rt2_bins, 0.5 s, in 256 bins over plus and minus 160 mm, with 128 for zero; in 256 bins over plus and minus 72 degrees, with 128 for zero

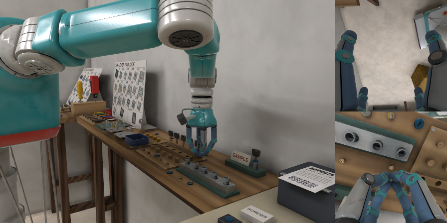R 389 -453 46, -1 -1 -100, 73 69 -1, 4, tips 0 -9 124, 9 0 123, 0 9 123, -9 0 123. L 269 502 236, 0 0 -100, 42 -91 0, 126, tips 0 73 123, 73 0 123, 0 -73 123, -73 0 123. Base. Camera -240 -864 294, 75 64 -18, 65 -76 0

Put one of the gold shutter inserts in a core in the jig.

0 185 156 156 124 128 112 248 128 128 128 128 128 128 128 128 128 128 128 128 128 128 128 128 128 128 0 128 128 128 128 128 128 128 128 128 128 128 128 128 128 128
